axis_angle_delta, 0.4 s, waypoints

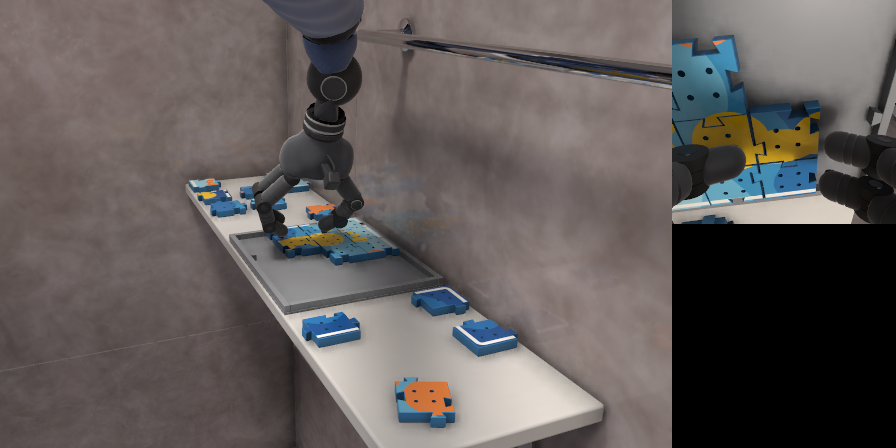R 729 -116 45, -7 35 -94, -99 10 12, 52, tips 0 -38 162, 15 37 164, -15 36 164. Base. Camera 393 -1073 403, 36 87 -33, 92 -38 0

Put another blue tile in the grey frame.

position: -1.9 1.6 1.0; rotation: -0.23 -0.04 0.97 7.0; gripper: 5.2; thumb: 0.0 0.0 0.1; index: 0.0 0.1 0.0; middle: 0.0 0.0 0.0
base: 0.0 0.0 0.1
